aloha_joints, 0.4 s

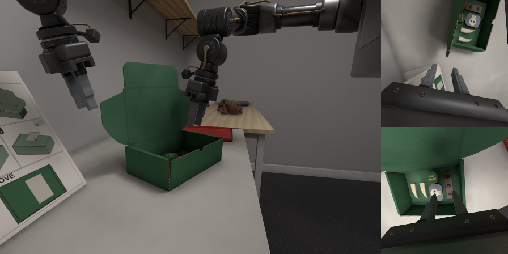R joints 93 6 -104 98 -71 -10 4, 519 -16 925, 20 10 -97, -4 -99 -11, 36. L joints 104 20 -125 57 -63 42 -146, 655 246 998, -7 -26 -96, -99 16 3, 36. Torso joints 760. Base. Camera 225 539 1052, 47 -85 -22, -87 -49 1
[1.821, 0.346, -2.187, 0.996, -1.103, 0.734, -2.556, 0.33, 1.630, 0.107, -1.813, 1.711, -1.232, -0.182, 0.077, 0.33, 0.760, 0.000, 0.000, 0.000]

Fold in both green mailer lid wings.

[1.827, 0.348, -2.185, 1.002, -1.107, 0.734, -2.555, 0.33, 1.712, 0.305, -1.862, 1.904, -1.236, -0.140, -0.145, 0.33, 0.757, 0.000, 0.000, 0.000]
